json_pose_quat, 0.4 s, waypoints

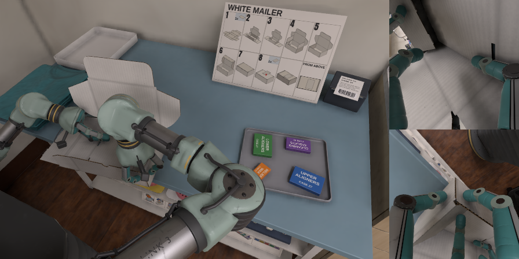R 425 -115 922, 2 2 -100, -32 95 2, 40, tips 0 -21 143, 20 12 145, -26 29 145. L 521 89 907, 27 -85 -46, -26 39 -88, 93, tips 0 39 146, 52 -30 147, -56 -32 146. Base. Camera 168 -425 1511, 58 30 -76, 40 -91 -6
{"right": {"position": [0.425, -0.115, 0.922], "rotation": [0.011, -0.163, 0.986, 0.010], "gripper": 0.040, "thumb": [0.000, -0.021, 0.143], "index": [0.020, 0.012, 0.145], "middle": [-0.026, 0.029, 0.145]}, "left": {"position": [0.521, 0.089, 0.907], "rotation": [0.047, -0.187, 0.833, -0.518], "gripper": 0.093, "thumb": [0.000, 0.039, 0.146], "index": [0.052, -0.030, 0.147], "middle": [-0.056, -0.032, 0.146]}, "base": [0.000, 0.000, 0.000]}

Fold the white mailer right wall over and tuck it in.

{"right": {"position": [0.426, -0.123, 0.905], "rotation": [-0.005, -0.161, 0.987, -0.008], "gripper": 0.025, "thumb": [0.000, -0.019, 0.142], "index": [0.012, 0.007, 0.141], "middle": [-0.011, 0.006, 0.140]}, "left": {"position": [0.520, 0.088, 0.886], "rotation": [0.040, -0.191, 0.832, -0.518], "gripper": 0.128, "thumb": [0.000, 0.097, 0.136], "middle": [-0.052, -0.030, 0.147]}}
